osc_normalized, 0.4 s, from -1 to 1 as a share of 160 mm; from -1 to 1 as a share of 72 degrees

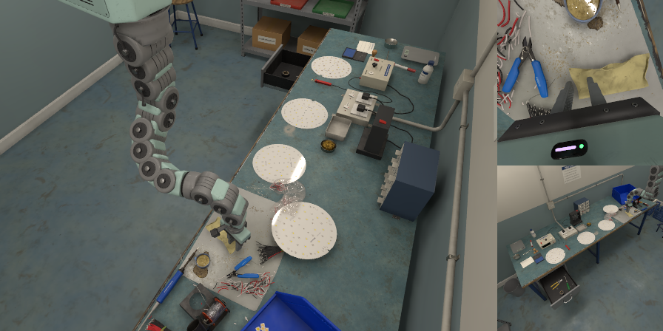R 453 -79 780, -6 1 -100, -98 17 6, 30. Base. Camera 847 -532 1939, -38 53 -76, 81 58 0

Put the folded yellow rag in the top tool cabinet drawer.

[-0.027, 0.008, -0.041, 0.000, -0.003, -0.002, 0.64, 0.000, 0.000, 0.000]
